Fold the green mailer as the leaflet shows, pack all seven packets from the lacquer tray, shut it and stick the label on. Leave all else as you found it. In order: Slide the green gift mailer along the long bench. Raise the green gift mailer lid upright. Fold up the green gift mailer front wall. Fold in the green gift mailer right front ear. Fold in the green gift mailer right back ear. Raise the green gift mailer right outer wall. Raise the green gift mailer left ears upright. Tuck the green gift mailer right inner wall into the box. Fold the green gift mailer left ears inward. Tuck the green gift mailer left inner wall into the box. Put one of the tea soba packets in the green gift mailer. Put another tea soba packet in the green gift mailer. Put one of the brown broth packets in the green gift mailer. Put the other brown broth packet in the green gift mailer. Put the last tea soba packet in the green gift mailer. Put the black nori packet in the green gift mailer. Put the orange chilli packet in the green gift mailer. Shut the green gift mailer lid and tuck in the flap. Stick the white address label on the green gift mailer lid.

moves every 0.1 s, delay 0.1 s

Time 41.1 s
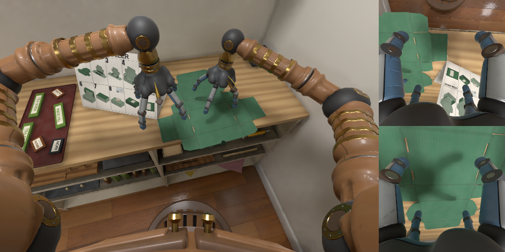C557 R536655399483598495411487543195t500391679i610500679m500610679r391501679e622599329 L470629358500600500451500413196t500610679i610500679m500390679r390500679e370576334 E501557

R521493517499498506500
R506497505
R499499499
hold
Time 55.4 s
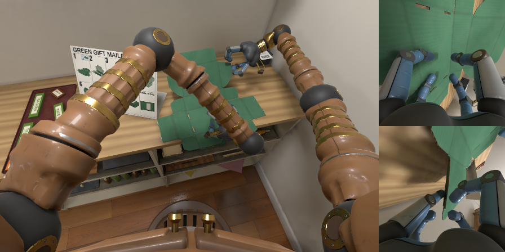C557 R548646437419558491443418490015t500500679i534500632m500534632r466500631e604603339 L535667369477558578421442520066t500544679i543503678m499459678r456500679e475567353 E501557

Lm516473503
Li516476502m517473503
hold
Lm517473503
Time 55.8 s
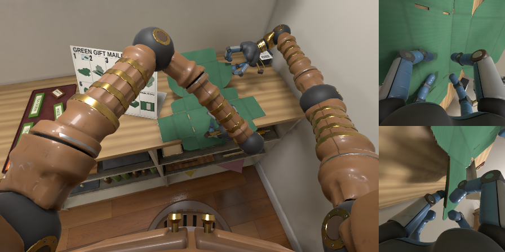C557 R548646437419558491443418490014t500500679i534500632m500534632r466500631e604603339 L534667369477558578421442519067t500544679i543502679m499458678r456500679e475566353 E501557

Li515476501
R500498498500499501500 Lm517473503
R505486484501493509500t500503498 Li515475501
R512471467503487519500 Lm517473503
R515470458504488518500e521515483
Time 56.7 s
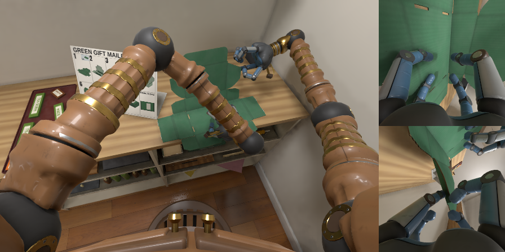C557 R555632414411540479466410474014t500501678i534500632m500534632r466500631e620617322 L534667369477558578421442519068t500544679i544501679m499457679r456500679e475566353 E501557

R516503444500497498500e525527458
R514510445501497495500t500501500e520525459 Li515474500
R512516450501497493500e523514461
R511520456502497491500t500499500e524505465
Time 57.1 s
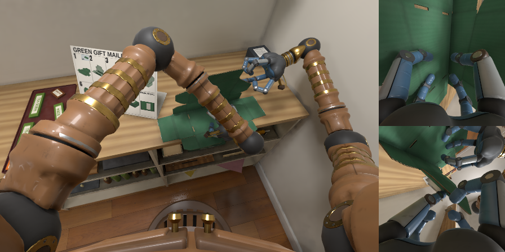C557 R562634390414545478461412471012t500502678i534500632m500534632r466500631e631627302 L534666370477558578421442519068t500544679i544501679m500457679r456500679e475566353 E501557

R509522464502498490500e524498470
R508523470502498491500e520496475 Li515474500
R507521477501498493500t500498501e512499482 Lm518472503
R505518483500498494500t500498501
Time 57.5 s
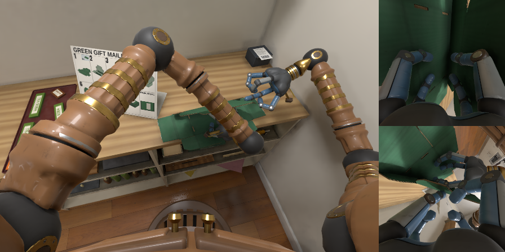C557 R566644376421557478451419467011t500504676i534500632m500534632r466500631e639628290 L534666370477557578421442519067t500543679i544500679m500457679r456500679e475567353 E501557

R501512490500498496500
R498502498500499499500t500497502
R494485516498500505500t500497502
R489468535496502511500t500497502
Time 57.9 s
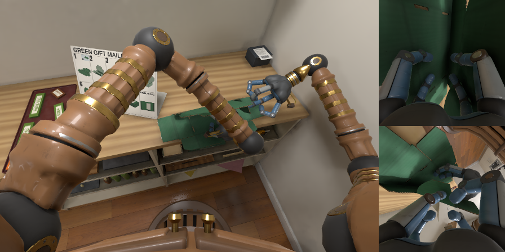C557 R567647373423560477448421466012t500502677i534500632m500534632r466500631e640629289 L534666370477557578421442519068t500544679i544500679m500456679r456500679e475566353 E501557

R485466549496502514500t500497502e484482545
R484473555496502514500t500497502e479479549
R482482558497502510500e474476551
R482488557499502506500e471474550 Li515475501m519472503
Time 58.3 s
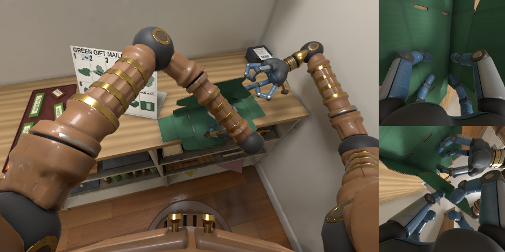C557 R561633395413542476465410473017t500498680i534500632m500534632r466500631e630618312 L534666370477558578421442519068t500544679i544500679m500456679r456500679e475566353 E501557

R495495547500502503500e475475540
R512501535t500501499e482476529
R521503529501503500500t500502499
R522504527t500502499
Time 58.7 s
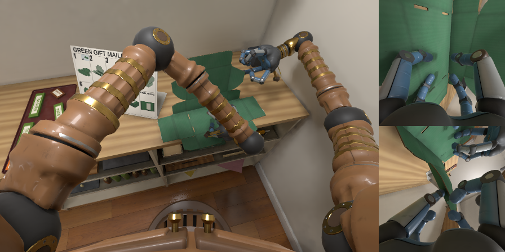C557 R561631412411538476468409474017t500498680i534500632m500534632r466500631e623610324 L535666369477558578421442519068t500544679i544500679m500456679r456500679e475566353 E501557

R515503520500501500500
R505501510500501500500
R500500502
hold
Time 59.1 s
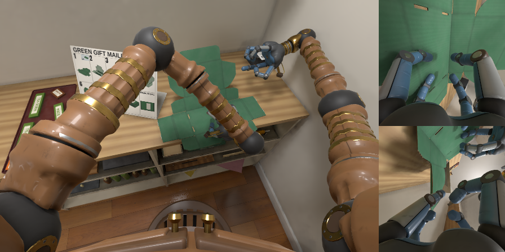C557 R568633420410537478468409475015t500500679i534500632m500534632r466500631e617602332 L535666369477558578421442519068t500544679i544500679m500456679r456500679e475566353 E501557

hold
hold
hold
R499501500
Li515476501
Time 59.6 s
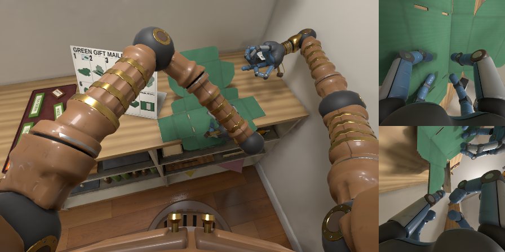C557 R568633420410538478468409475015t500500679i534500632m500534632r466500631e617602332 L534666369477557578421442519068t500544679i544500679m500456679r456500679e475566353 E501557

hold
hold
R510499487496503494500 L500506497t500496500i504489502m509491503r503500500
R519499474491506488500 L500499497t500490500i493497501m502505501r509500500
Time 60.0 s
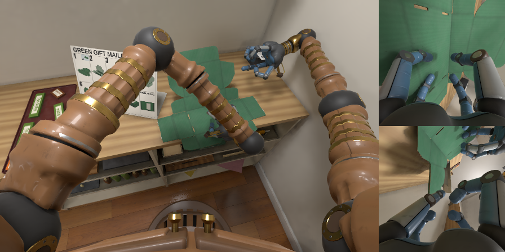C557 R568633420410539478467409476015t500500679i534500632m500534632r466500631e617602332 L534666369477558578421442519068t500544679i544499679m500456679r456500679e475566353 E501557

R524498466489509485500e541506464 L501494498500499498500t500487500i488501500m500513500r512500500e499495500
R524497461488510484500e540502461 L499491501498494493500t500487500i485503499m499515499r512500500
R525496456487511482500e538499459 L496491504495489489500i485503499m498516499r513500500
R517501455489512483500e533504457 L494494505492485485500t500494500i493501499m499507499r506500500
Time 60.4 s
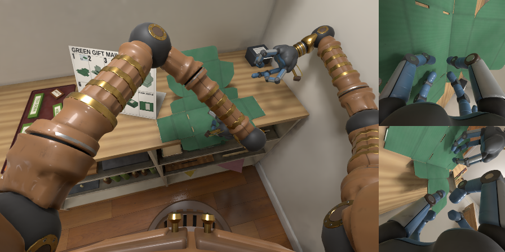C557 R578633404419555482444417497015t500500679i534500632m500534632r466500631e633606315 L533664369476562575416448516042t500529679i531499679m500468680r469500679e472564353 E501557

R504508459495513487500e527513454 L495495507491482482500i494501499m500506499r506500499
R495514461499513489500e521519453 L495496509490481480500t500493497i492500496m500509496r508500496
R491518461501513489500e516521452 L495496509488479478500t500499500i498500500m500503500r502500500
R486523460503514488500e512523450 L493495510486476474500
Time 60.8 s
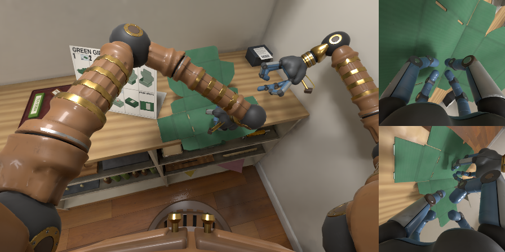C557 R580639386430572496429432517015t500500679i534500632m500534632r466500631e649613288 L532662372478580555403478493024t500522678i522500677m500478677r478500677e453568357 E501557

R482525458504514488500e508523450 L492496511485473472500t500502501
R478526453504513489500e503525449 L490496512484470469500
R476528448504512491500e498529447 L488497514482467464500
R473529446503509496500e491533445 L487497514482467464500
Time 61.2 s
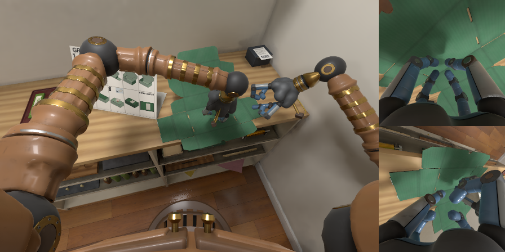C557 R572652366445582515423443529015t500500679i534500632m500534632r466500631e650625265 L529661377501596527415515450028t500524679i524500679m500476679r476500679e425580357 E501557

R471528446503506500500e484535444 L488498513483470468500
R472526448503503502500e479533444 L490499512486475472500
R474522452503502503500e479527447 L491501511489480477500
R480515464502502503500 L495505511492486484500
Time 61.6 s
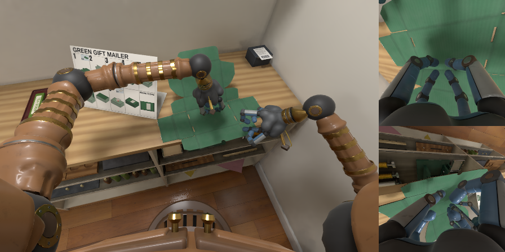C557 R562662347445580523426440531015t500500679i534500632m500534632r466500631e645637245 L527660382531594513448528420028t500524679i524500679m500476679r476500679e406595349 E501557

R490508482 L502513511
L505515509500498498500
L503509505
hold
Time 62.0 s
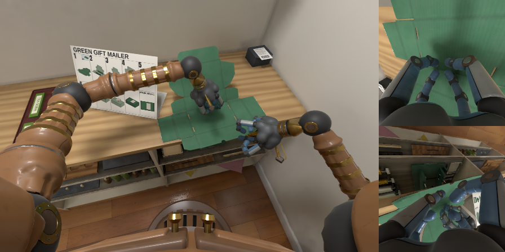C557 R558665341443579525428438531015t500500679i534500632m500534632r466500631e640641233 L528665387539591512459529414028t500524679i524500679m500476679r476500679e402605345 E501557

hold
hold
hold
hold
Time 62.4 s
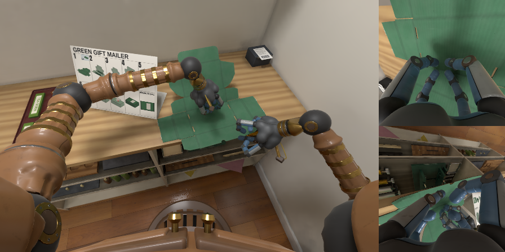C557 R558665341443579525428438531015t500500679i534500632m500534632r466500631e640641234 L528665386539591512459529414028t500524679i524500679m500476679r476500679e402605344 E501557

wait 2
R500509499e506493500 L498509501
R501519500e513485498 L497519502
R502526501e514483498 L498520501
R501527502e513484501 L498514500
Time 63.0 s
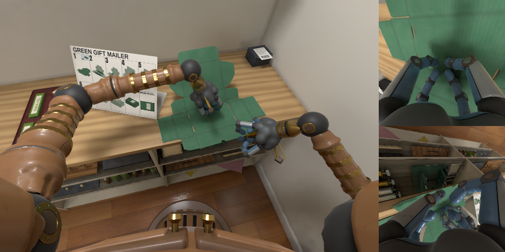C557 R558671341443579524428438531015t500500679i534500632m500534632r466500631e645636233 L527670387539591512459529414027t500523678i524500679m500476679r476500679e402608343 E501557

R498521504e514484509 L498510499
R493513509e513486518 L499509500t500505503
R488505515e506495525 Lt500507504r496503502
R486499517 L499508501500501500500t500508505r495504503
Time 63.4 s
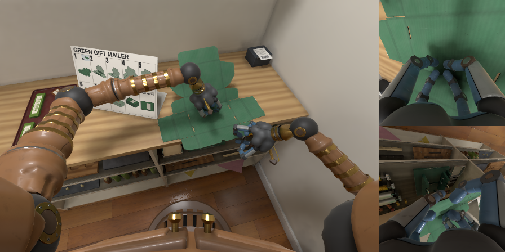C557 R557679344443579524428438531015t500500679i534500632m500534632r466500631e649631237 L527671388539591512459529414023t500519676i524500679m500476679r479497677e402608344 E501557

R491491512 Lt500509505
R496483506 Lt500510505r494505503
R498480504 Lt500511506
R497479505t500504498 Lt500512506r493506504
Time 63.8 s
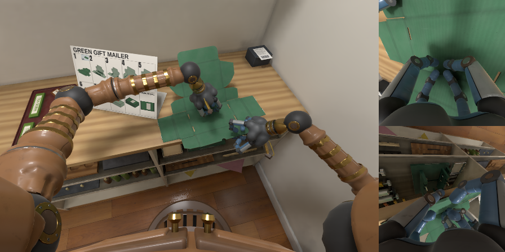C557 R553674349443579524428438531018t500497680i534500632m500534632r466500631e650630246 L527671388539591512458529414023t500519676i524500679m500476679r479498677e402608344 E501557

R495479508t500505497 Lt500513507
R494479511500501500500t500506497 Lt500514507r492506504
R493479515500506500500 Lt500515507r491506504
R492480518500511500500t500508496 Lt500516507r491507504
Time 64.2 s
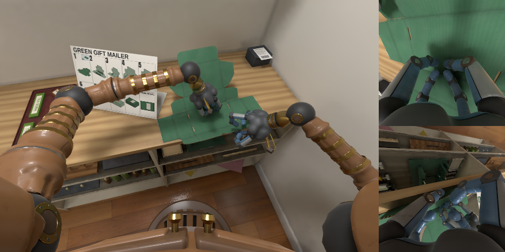C557 R552667352444579525428439532019t500496681i534500632m500534632r466500631e651629251 L527671388539591512458529414024t500519677i524500679m500476679r479499678e402608344 E501557

R491486521500515499500t500509495 Lt500517507r490507504
R490492524499517497500 Lt500518507
R490497525496516494500t500510494 Lt500518507r489506504
R490500524494514490500 Lt500519507
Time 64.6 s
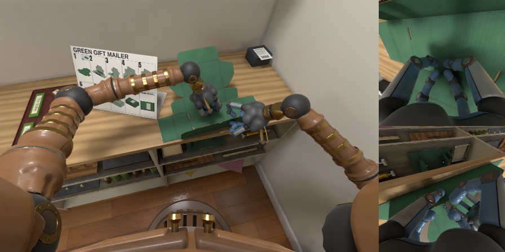C557 R549662361451581534435441547018t500497680i534500632m500534632r466500631e648631260 L527671388539591512458529414024t500520677i524500679m500476679r479500678e402608344 E501557

R491504522493509490500t500508495 Lr489506504
R493506518494504491500 Lt500520508r488505505
R496504510496501495500t500504498 Lt500520508
R499501501500500499500e501495505 Lt500521508r487505505
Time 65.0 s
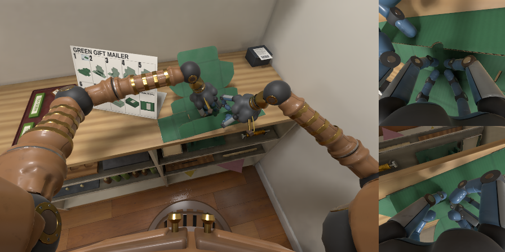C557 R547664370468590530435456562009t500505676i534500632m500534632r466500631e644627283 L527671388539591512458529414025t500521677i523500679m500476679r478501678e402608344 E501557

R504497490506497505500t500501499e516492476
R507493479510493510500t500498501e527486453 Lr486504505
R510495471509487512500e530480445 L499510497t500521508
R517500471506482510500e526477448
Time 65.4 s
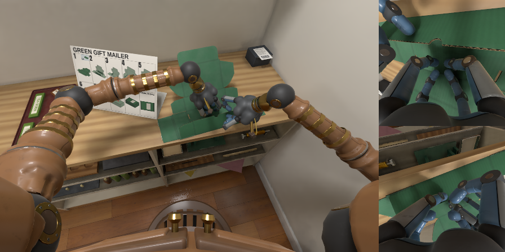C557 R548663366460585534435448555008t500507674i534500632m500534632r466500631e650623273 L527671388539591512458529414026t500521677i523500679m500476679r478501678e402608344 E501557

R542505485503483506500t500496502e522474455 Lt500522508r485504506
R563510499501486502500t500496503r499499501 Lr485503506
R547507503500491501500
R517501501
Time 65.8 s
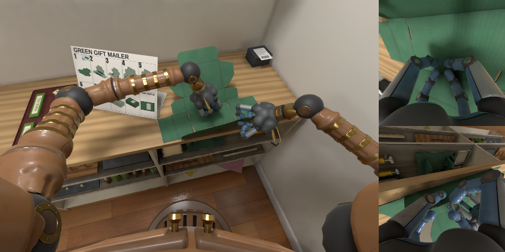C557 R567665360445579528429438534014t500501679i534500632m500534632r466500632e660612252 L527671388539591512458530414026t500522677i524500679m500476679r478501678e402608344 E501557

Lr484502506
hold
hold
R499500499 Lt500522509r483501507
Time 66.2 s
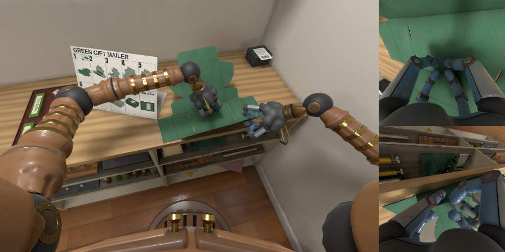C557 R568665360444579526429438533014t500500679i534500632m500534632r465500632e660612252 L527671388539591512458530414026t500522677i524500679m500476679r478501678e402608344 E501557

R504500500500495503500
R514500501500486507500
R521500502500479510500e494512509 Lr483501507
R520499503500478510500e488522515 Lr483500507
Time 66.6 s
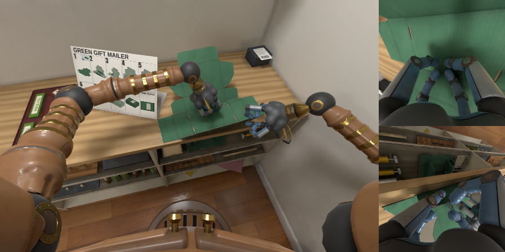C557 R572665360436575518429434524014t500500679i534500632m500534632r465500632e659614253 L527671388539591512458530414026t500522678i524500679m500476679r477501678e402608344 E501557

R515498505500481509500e488518521 Lr482500507
R506497510500488506500e493506525 Lt500522508
R497496517e496499526
R489493526e496496532 Lr482499506
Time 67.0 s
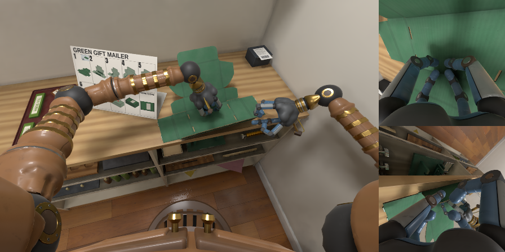C557 R577664362426567503433426508014t500500679i534500632m500534632r465500632e656618259 L527671388539591512458529414026t500522678i524500679m500476679r477501679e401608344 E501557

R484489533t500499500e495493539 Lt500522507
R474489527500499499500e494493537 Lr481499507
R465491516501496499500t500499500e492495532 Lr481499507
R462494504502490498500t500503498e491495531 Lr481498507
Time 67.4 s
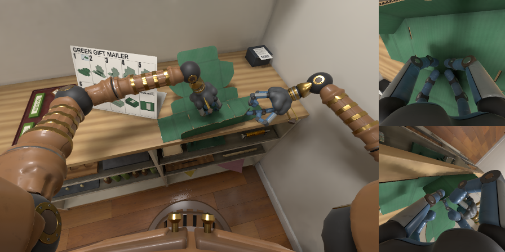C557 R568660374426567500433426506017t500497680i534500632m500534632r465500632e653615277 L527670388539591512458529414027t500522678i524500679m500476679r477501678e401608344 E501557

R463497495503486497500e491493532
R469500487502489497500t500504497e494498518
R478502483e497504502 Lr480498507
R488501489t500502499e499505497
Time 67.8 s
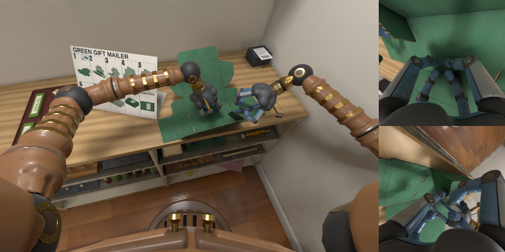C557 R556659372429570491430429494014t500500678i534500632m500534632r465500632e651613285 L527670388539591512458529414027t500523678i524500679m500476679r477501678e402608343 E501557

R497499499t500503499e499501502
R502493513e497495512 Lr480498507
R507488525500499501500t500500501e495491520 Lt500521508
R524491529502497502500t500498502e495492518
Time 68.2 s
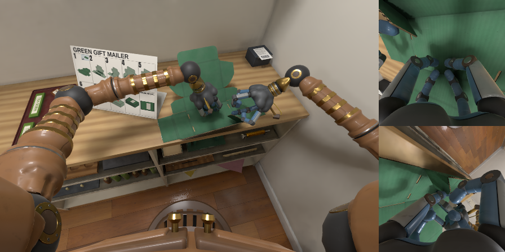C557 R554658374429570491430429493011t500504677i534500632m500534632r465500632e650612289 L527670388539591512458529414027t500523678i524500679m500476679r476500678e402608344 E501557

R542498528503496502500t500497502e497494511
R551501528504495503500e497495511 Lt500520508
R548503529505494504500e493495518
R532510538506493504500t500499500e483496532
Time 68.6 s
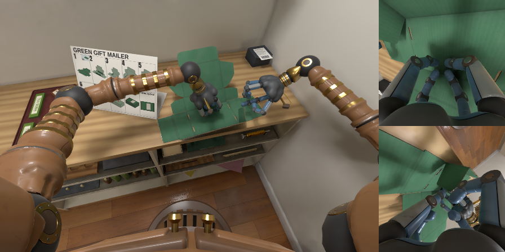C557 R572657386427567489435426485014t500501679i534500632m500534632r465500632e648609294 L527670388539591512458529414027t500523678i524500679m500476679r476500678e402608344 E501557

R513518547506493503500e472496546 Lr480498507
R500520547504495502500e466496550
R497517543503496501500e464494547
R495515540503497500500e462491546 Lt500519507
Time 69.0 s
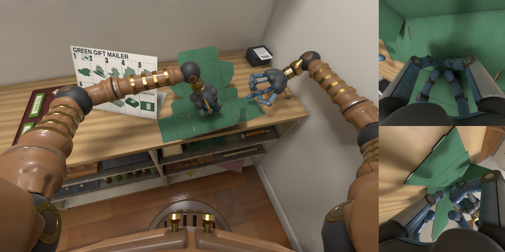C557 R578664405424563486441423474015t500500679i534500632m500534632r465500632e635608314 L527671388539591512458529414027t500523678i524500679m500476679r476499679e402608343 E501557

R484515540e456492546 Lr481499508
R471514540e449492546
R474510528501501499500e460493533
R487503511
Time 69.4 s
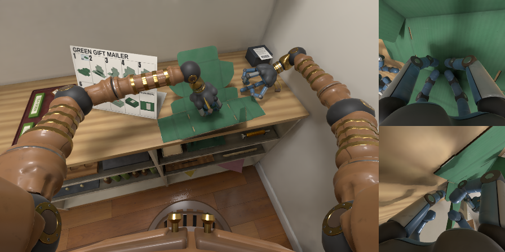C557 R571669422424563485443423471015t500500679i534500632m500534632r465500632e617604331 L527670387539591512458529414027t500523678i524500679m500476679r476499679e402607343 E501557

R498500501
Lt500518507r480500507
hold
R486500494 Lt500517507
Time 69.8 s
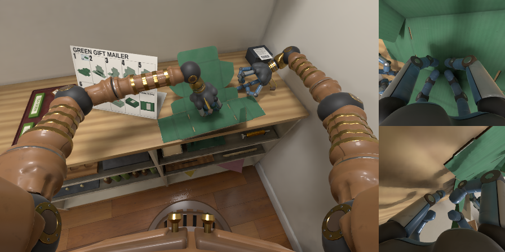C557 R570670424424563486442424471015t500500679i534500632m500534632r465500632e617604331 L527670388539591512458529414027t500523678i524500679m500476679r476499679e402607344 E501557

R470498486
R477489477499499504500 Lt500517506
R497477470497499509500
R504476472498503506500e527508473 Lt500517506
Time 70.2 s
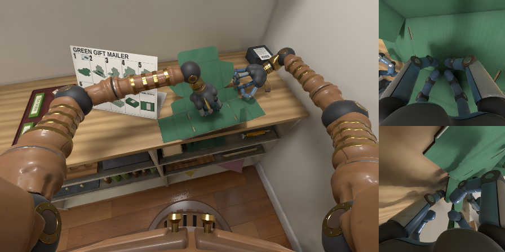C557 R562667417422560485445422471015t500500679i534500632m500534632r465500632e625610322 L527670387539591512458529414027t500523678i524500679m500476679r476499679e402608343 E501557

R496483480501508499500e529505470 Lt500516506r481501506
R488487484502510494500t500502499e526504471
R485489484502511493500e523502472
R484490485503514493500t500503498e523500472
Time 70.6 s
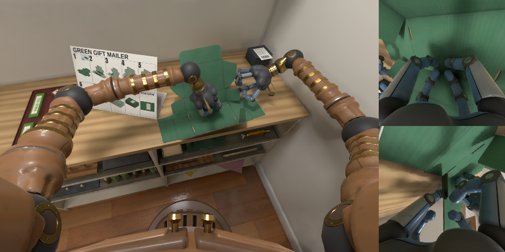C557 R559660408423563495439424477016t500498680i534500632m500534632r465500632e638611308 L527670388539591512458529414027t500523678i524500679m500476679r476499679e402607344 E501557

R479492485503519493500
R473494484503523494500 Lt500515507r481502507
R469497488508512495500t500503499
R466503495516492494500e496504503
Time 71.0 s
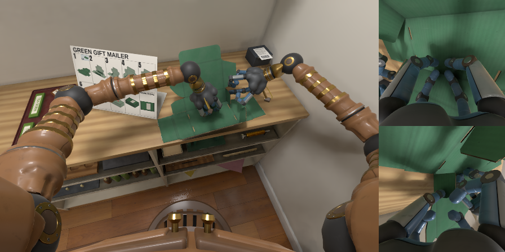C557 R552658404431570517428431492015t500500679i534500632m500534632r465500632e645611298 L527670388539591512458529414027t500523678i524500679m500476679r476499679e402608344 E501557

R473507500516485495500r501501500e491504510 Lt500516506
R487505501508491498500 Lt500516506r481503506
R504499492
R516493479 Lr482503506
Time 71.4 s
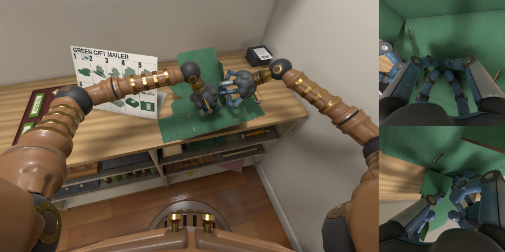C557 R543659403433571522426439472013t500502678i534500632m500534632r465499632e645613297 L527671387539591512458529414027t500523678i524500679m500476679r476499679e402608343 E501557

R535490477497498498500e518490479 Lt500515506r482504507
R556489484492495495500t500499500e518476490
R571490493488492493500t500498501e513468504
R577492500485491492500e507464515
